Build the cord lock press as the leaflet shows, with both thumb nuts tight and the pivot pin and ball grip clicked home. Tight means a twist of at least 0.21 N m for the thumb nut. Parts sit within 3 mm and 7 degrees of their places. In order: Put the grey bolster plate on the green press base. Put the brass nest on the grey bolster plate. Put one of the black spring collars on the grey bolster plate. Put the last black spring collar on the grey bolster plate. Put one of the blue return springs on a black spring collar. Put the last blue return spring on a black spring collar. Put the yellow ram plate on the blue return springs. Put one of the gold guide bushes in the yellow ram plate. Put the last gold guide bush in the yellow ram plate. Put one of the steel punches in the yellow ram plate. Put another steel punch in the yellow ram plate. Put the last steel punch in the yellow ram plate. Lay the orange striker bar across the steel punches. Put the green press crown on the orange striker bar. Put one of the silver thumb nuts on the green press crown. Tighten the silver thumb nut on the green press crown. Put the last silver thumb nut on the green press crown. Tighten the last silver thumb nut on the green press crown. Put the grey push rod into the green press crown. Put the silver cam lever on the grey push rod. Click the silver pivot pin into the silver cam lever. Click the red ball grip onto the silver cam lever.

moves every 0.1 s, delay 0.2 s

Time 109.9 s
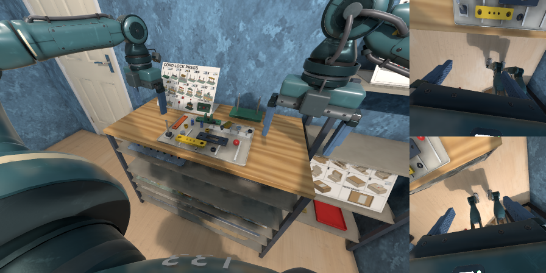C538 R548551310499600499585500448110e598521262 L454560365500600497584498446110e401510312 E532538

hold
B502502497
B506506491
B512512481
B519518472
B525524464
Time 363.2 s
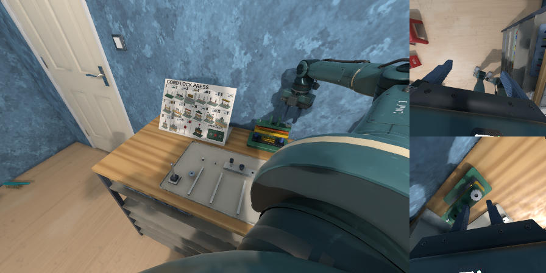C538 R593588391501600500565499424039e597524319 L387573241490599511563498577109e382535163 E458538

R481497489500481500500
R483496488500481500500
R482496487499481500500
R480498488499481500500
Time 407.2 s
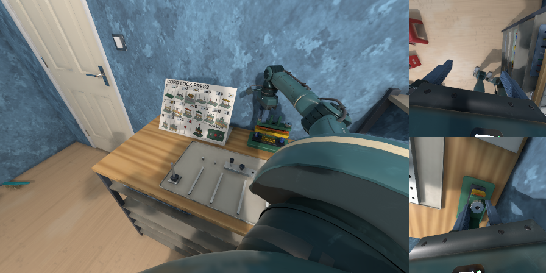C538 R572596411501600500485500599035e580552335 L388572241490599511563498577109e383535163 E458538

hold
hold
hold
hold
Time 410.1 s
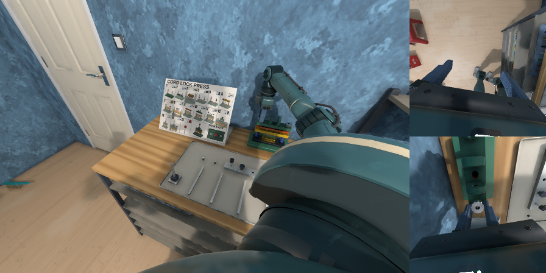C538 R566596409499600500459500409027e577557336 L388572241490599511563498577109e383535163 E458538

R502499501500531499500
R502499500501518499500
hold
hold
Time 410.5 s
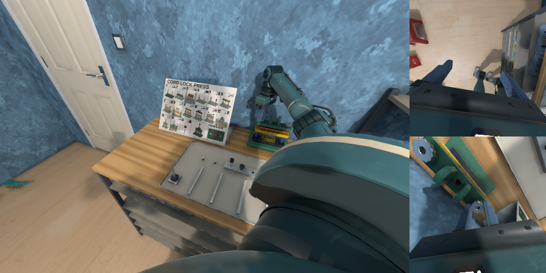C538 R567596411499600501422500437027e576558336 L388572241490599511563498577109e383535163 E458538

hold
R502499500500500500514
R502499500500500500508
hold
hold
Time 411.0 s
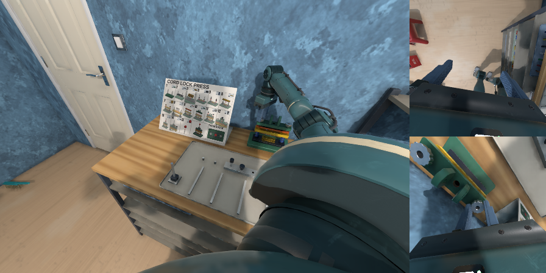C538 R567596411499600501422500438034e576558336 L388572241490599511563498577109e383535163 E458538

R500500500500494499500
R500500500500484499500
R500500501500471500500
R500500501500459501500e503494499
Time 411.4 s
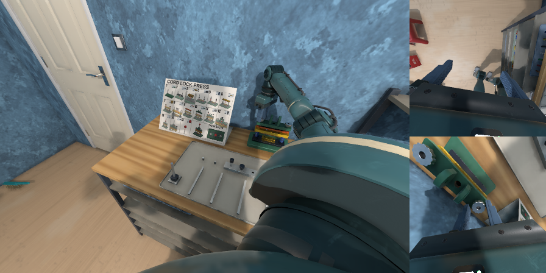C538 R567596411500600501424500435035e576558336 L388572241490599511563498577109e383535163 E458538

R500500500500451500500
R500500499500448500500
R499500500500448500500
R500500500500448500500
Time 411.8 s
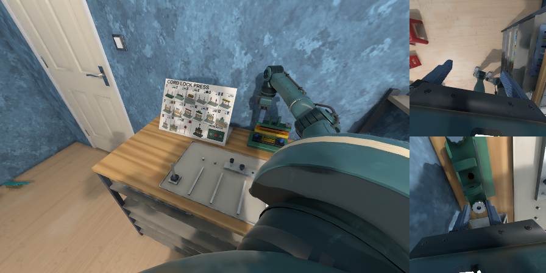C538 R567597409499600501469500405035e577557336 L388573241490599511563498577109e383535163 E458538

R500500500500448500500
R501500499499447500500
R500500500499447500500
R500500500500448500500
